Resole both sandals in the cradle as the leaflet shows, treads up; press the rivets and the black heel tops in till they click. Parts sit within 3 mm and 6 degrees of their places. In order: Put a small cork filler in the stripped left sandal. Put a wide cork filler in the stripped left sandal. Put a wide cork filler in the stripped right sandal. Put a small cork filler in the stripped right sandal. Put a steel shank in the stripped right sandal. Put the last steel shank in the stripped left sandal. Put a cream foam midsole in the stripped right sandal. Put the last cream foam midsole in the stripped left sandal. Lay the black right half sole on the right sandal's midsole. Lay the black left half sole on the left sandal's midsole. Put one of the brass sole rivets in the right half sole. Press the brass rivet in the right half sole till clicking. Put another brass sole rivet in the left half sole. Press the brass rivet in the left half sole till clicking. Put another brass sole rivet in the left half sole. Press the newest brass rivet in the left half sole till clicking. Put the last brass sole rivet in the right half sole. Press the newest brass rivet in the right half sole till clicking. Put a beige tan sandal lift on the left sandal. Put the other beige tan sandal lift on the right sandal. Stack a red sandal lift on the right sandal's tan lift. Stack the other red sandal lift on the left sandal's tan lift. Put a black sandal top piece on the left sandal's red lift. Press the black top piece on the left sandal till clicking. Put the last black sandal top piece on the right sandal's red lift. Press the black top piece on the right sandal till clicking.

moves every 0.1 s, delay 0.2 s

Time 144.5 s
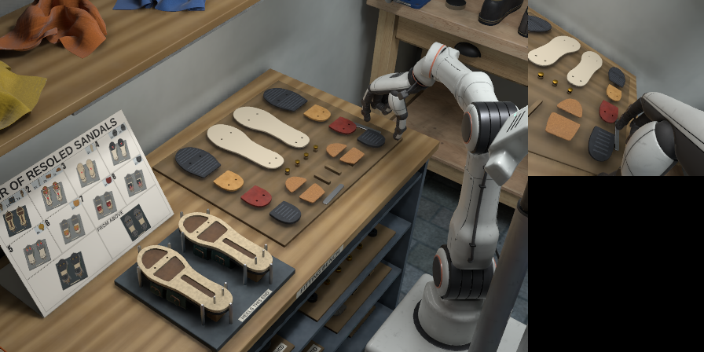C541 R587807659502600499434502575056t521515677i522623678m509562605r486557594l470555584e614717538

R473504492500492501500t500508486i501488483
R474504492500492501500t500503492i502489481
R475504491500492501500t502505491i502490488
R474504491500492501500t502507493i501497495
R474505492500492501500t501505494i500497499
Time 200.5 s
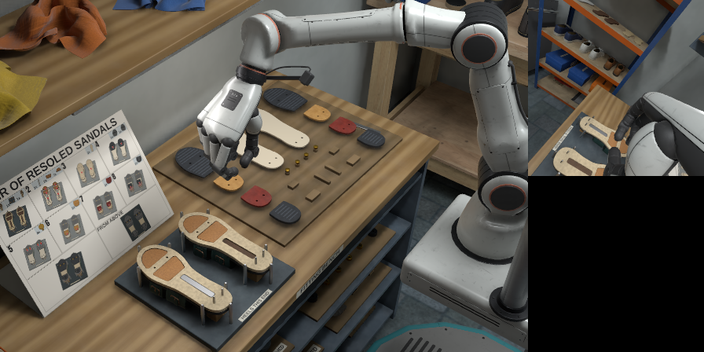C541 R492752548505600498438502422003t524549655i525585657m509562605r486558594l470556584e603673553

B499471500
B500486500
hold
hold
hold
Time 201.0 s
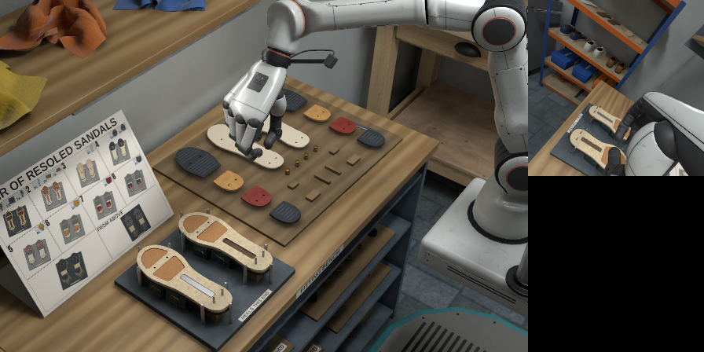C541 R503752561504600498437501422003t524549655i525585657m509562605r486558594l470556584e615673568

hold
R503498502t500499500
R505495506t500498500i500502500
R509493512
R517502524
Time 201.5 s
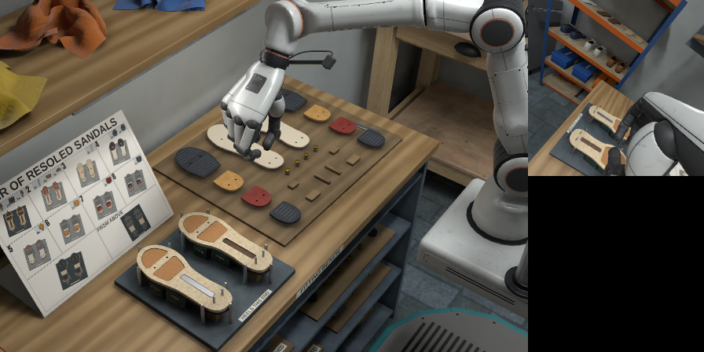C541 R503752561505600498438502422004t524548655i525585657m509562605r486558594l470556584e615674568

R524515536
R527522542500500500500
R527523542
R527523541501499500500
R527523541
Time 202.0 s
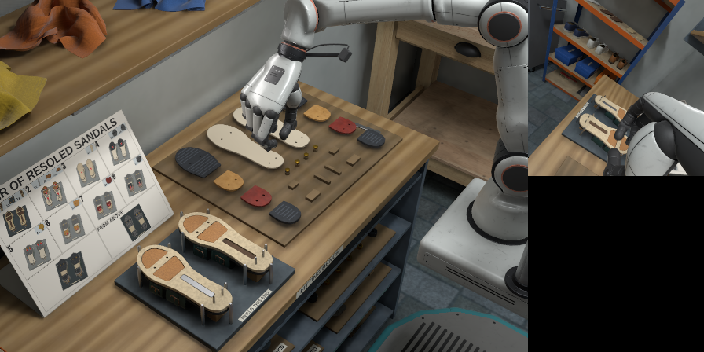C541 R513758577503600498437501422006t524547655i525587657m509562605r486558594l470556584e620672570

R528522542
R528523542
R527523541
R527524542501499500500
R527524541
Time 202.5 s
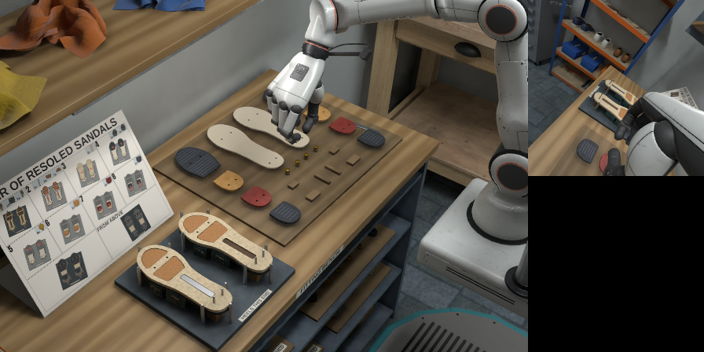C541 R528771600503600498438500421006t524547655i525587657m509562605r486558594l470556584e623672576

R527523541
R527523541
R527523541502500499500
R528524542
R527523541
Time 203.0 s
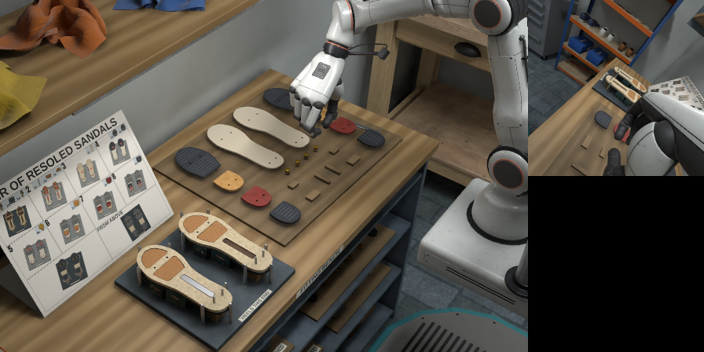C541 R543784622502600499439500421006t524547655i525587657m509562605r486558594l470556584e621675585

R527523541501499500500
R527523540
R527523541
R526523541
R527523540502499500500
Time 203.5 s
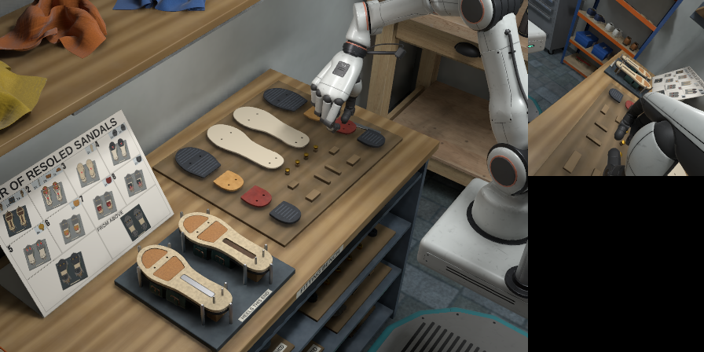C541 R557797645502600499439500420006t524547655i525587657m509562605r486558594l470556584e620681599

R527523540
R527523540
R526523539
R524521535
R520518530
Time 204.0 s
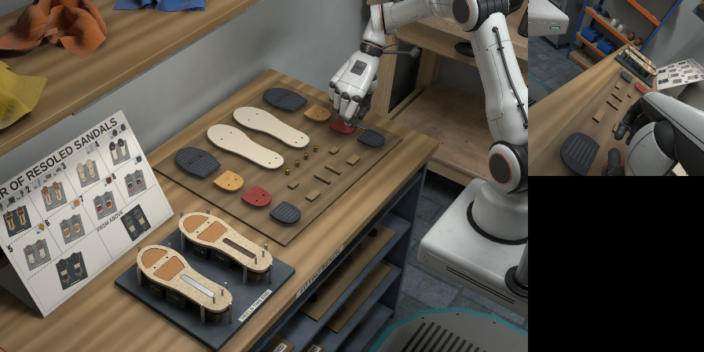C541 R572810668501600500440500420006t524547655i525587657m509562605r486558594l470556584e621691616

R513515520
R506511509
R502505502
R500500500
hold
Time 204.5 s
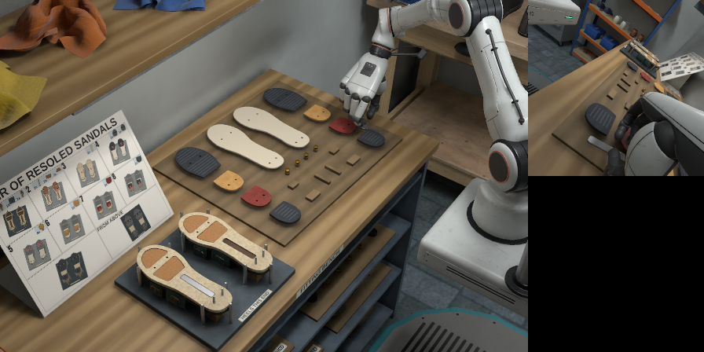C541 R580819679501600500440500420006t524547655i525587657m509562605r486558594l470556584e623701626

hold
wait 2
R500499498
R499499498
R499499498
hold
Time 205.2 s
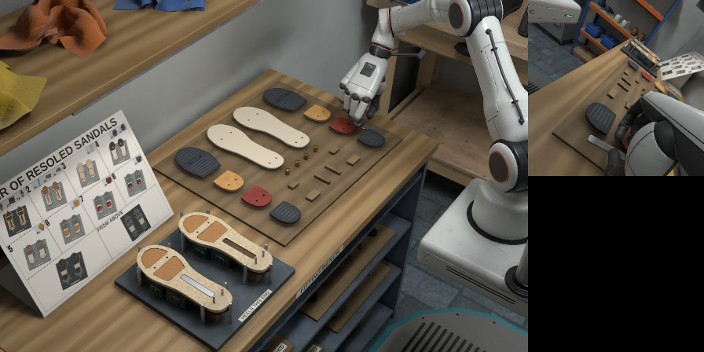C541 R580819679502600500440501420006t524547655i525587657m509562605r486558594l470556584e623701626

hold
R501506499
R501513498501500500500
R501514498
R501509499
